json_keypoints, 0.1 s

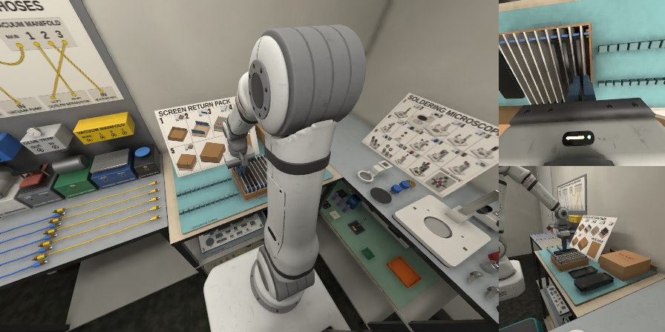R 438 -31 83, 0 -6 -100, 0 100 -6, 6. Base. Head -23 46. Camera -3 119 612, 64 -27 -72, -39 -92 0
{"arm": {"points": [438.3, -24.1, 202.6, 438.0, -43.8, 83.6, 438.1, -18.0, 82.1]}, "base": [0.0, 0.0, 0.000], "head": [-0.399, 0.809]}

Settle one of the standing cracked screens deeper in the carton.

{"arm": {"points": [438.6, -29.0, 202.6, 438.6, -45.5, 83.0, 438.6, -19.6, 82.3]}}
